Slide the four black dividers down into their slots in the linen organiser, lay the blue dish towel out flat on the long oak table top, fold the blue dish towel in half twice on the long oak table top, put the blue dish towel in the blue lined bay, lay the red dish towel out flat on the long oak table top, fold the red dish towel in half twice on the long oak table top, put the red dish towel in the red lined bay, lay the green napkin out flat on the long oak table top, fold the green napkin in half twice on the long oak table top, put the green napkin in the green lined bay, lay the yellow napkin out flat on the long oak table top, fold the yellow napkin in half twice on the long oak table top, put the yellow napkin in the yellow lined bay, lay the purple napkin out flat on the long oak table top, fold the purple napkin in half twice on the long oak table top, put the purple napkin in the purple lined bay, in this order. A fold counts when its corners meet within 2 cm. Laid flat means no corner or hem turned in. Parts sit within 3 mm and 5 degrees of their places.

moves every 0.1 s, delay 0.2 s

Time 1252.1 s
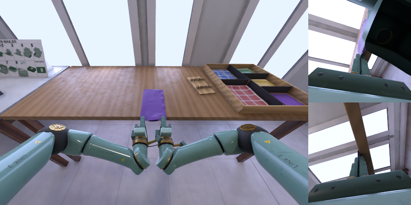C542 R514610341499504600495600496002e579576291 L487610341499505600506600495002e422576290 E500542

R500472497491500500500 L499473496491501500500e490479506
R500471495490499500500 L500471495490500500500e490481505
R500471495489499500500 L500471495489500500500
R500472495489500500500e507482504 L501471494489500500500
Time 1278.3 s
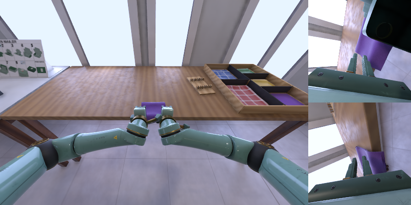C542 R515603349497541591495591459016e586587281 L488603348502541591505591459016e416585282 E500542

R500499497501500500538 L500499498501500500538
R500498495502500500500 L500499495502500500500
R501497491504501500500 L500498491503500500500
R500497488505501500500 L501497488505500500500
R500497486505500500500 L500497486506499500500
R500496485506500499500 L500496486506499500500
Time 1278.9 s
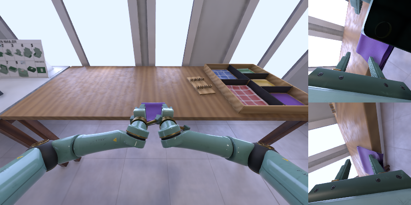C542 R515602347498538593495593462054e587588280 L488602346502538592505592462054e416586281 E500542

R500498485506500499500 L500497486505500500500
R499500486506501500500e501505495 L500500486506500500500
R500503487507501500500 L500502487507499500500
R500503488508500500500 L500502488508499500500
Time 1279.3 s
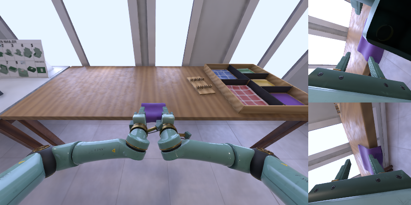C542 R515601340498530595495595470054e587591277 L488601340502531595505595469054e415589278 E500542

R500505488508500500500 L501504488508500500500
R500507488508501500500 L500506488509500500500
R500507489508501500500 L500507489509499500500
R500506490508500500500 L500506489508499500500
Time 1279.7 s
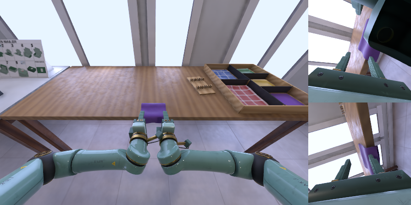C542 R515603335499519598495598481054e588594274 L488602335501520598505598480054e415593275 E500542

R500505493506500500500 L501504491505500500500e501503498
R500503495504500500500 L500502495504500500500
R500501497 L500501498
hold
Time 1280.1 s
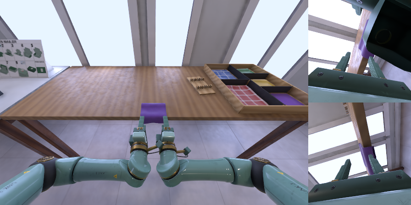C542 R515605331499508600495600492054e587597271 L488605330500509600506599491054e416595272 E500542

hold
hold
hold
R500500500
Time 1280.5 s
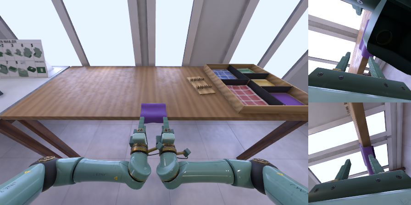C542 R515606330499506600495600494054e587597271 L488605330500507600506600493054e416596272 E500542

hold
R500500500
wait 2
R500501500500500500506 L500501500499500500506
R500503501499500500500 L499504501
R501506502498500500500 L499507503499500500500
R501509504498500500500 L500509504498500500500
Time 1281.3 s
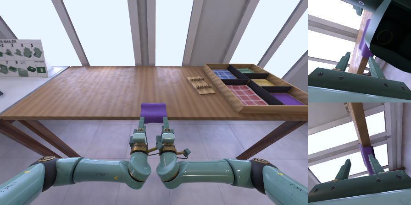C542 R515606331499507600495600493060e587597271 L488605330500507600505600493060e416596272 E500542

R500510504498500500500 L500511504497500500500
R500510504497500500500 L500512504497500500500
R500510505497500500500 L500511505497500500500
R500509506497500500500e499496504 L501509506497501500500
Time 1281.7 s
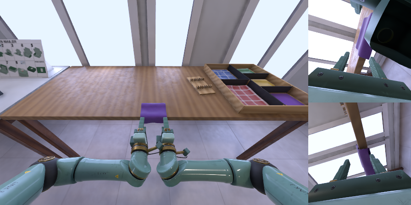C542 R515610332499509600495599491060e587597271 L488609332500510599506599490060e416596272 E500542

R500507507497500500500 L501507508498501500500
R499505508 L500505509498500500500
R499503510498500500500 L500504510498500500500
R500502511498499500500 L500502510497500500500
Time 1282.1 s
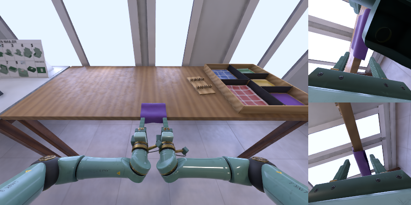C542 R515614335499514599495599486060e587596272 L488614335501514599505599486060e416595273 E500542

R500502511498499500500 L500501511e501493508
R500501511498500500500 L500500511498500500500
R500500512497500500500 L500500512497501500500
R500499511497500500500 L500500512
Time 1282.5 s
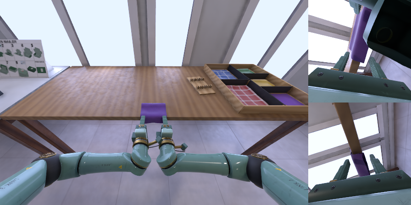C542 R515616340499517599495598483060e586594274 L488615340500517599505598483060e417593275 E500542

R500499510498500500500 L500500511498500500500
R500500510498500500500 L500499509498500500500
R500500508 L499499507498500500500
R500499504499500500500 L499500504
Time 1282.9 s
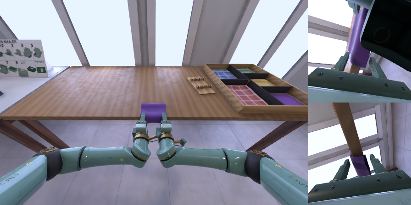C542 R515616345499520598495598480060e585593276 L488616345501521598505598479060e418591278 E500542

R500499501
hold
hold
R500499500 L500499501
